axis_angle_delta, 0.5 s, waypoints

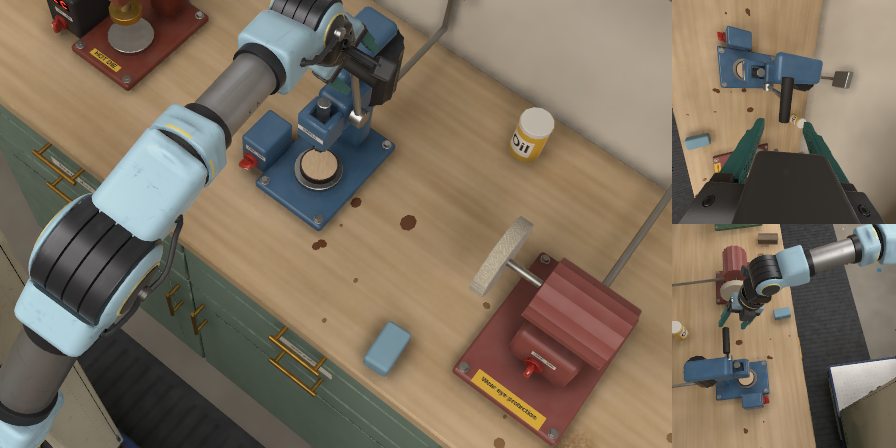R 850 -159 1296, 50 0 -86, 86 0 50, 57. Camera 192 -556 2298, 40 24 -89, 62 -79 6

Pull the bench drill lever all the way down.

position: 0.8 0.1 -1.0; gripper: 5.3
